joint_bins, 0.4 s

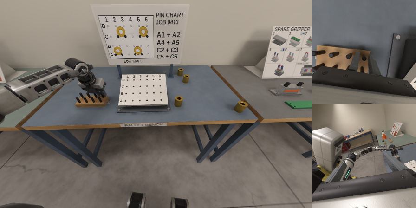R joints 86 34 -29 82 -38 88 -22, 379 -107 520, -31 94 -16, 95 28 -15, 110. L joints 67 56 -67 79 -112 73 25, 568 377 49, 34 2 -94, 4 -100 0, 25. Torso joints 378. Base. Head 6 44. Camera 122 9 435, 71 7 -70, 10 -99 0

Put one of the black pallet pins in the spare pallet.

128 128 128 128 128 128 128 255 128 127 128 127 128 127 127 0 128 128 128 128 128 128
